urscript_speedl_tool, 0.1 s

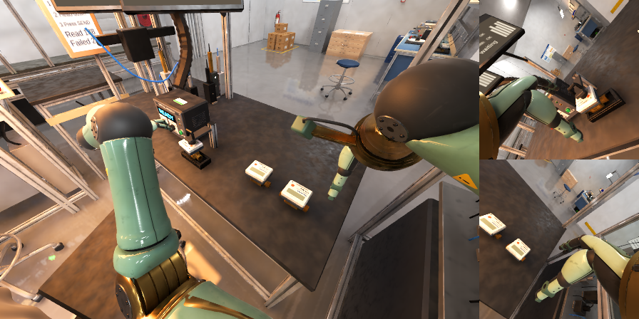R 182 232 192, 0 100 0, 64 0 76, 81, tips 13 -10 103, 18 89 104, 3 90 105. L -268 356 453, 5 90 42, -44 40 -80, 81, tips 13 10 103, 18 -89 104, 3 -89 105. Camera 564, 0 71 71, 100 0 0

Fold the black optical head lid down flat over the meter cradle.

halt
